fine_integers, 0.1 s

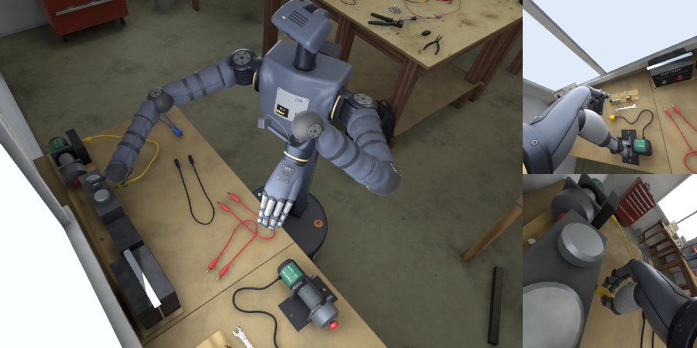R 552 -471 66, -11 5 -99, -56 -83 2, 10, tips 16 33 124, 24 58 126, 6 58 125, -10 42 58, -22 41 53. L 587 170 461, 0 0 -100, -100 0 0, 96, tips 15 12 123, 21 -106 124, 4 -106 125, -13 -107 122, -28 -104 102. Base. Camera 1071 362 1248, -55 -27 -79, -49 87 5
55164,-47075,6589,-29887,9122,1897,1034,1566,3293,12428,2426,5836,12627,606,5817,12498,-1021,4232,5781,-2200,4103,5257,58670,17016,46113,22217,-22207,-5,9600,1502,1199,12308,2111,-10565,12424,401,-10618,12530,-1255,-10691,12154,-2815,-10436,10223,0,0,0

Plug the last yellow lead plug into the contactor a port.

55267,-47086,6470,-29899,9129,2033,0,1765,3993,12228,2226,5136,12327,560,5628,12378,-1021,4312,5678,-2191,4190,5157,58662,17032,46129,22220,-22212,6,9600,1501,1196,12309,2111,-10564,12424,401,-10617,12530,-1256,-10692,12153,-2815,-10435,10223,-3,0,-3
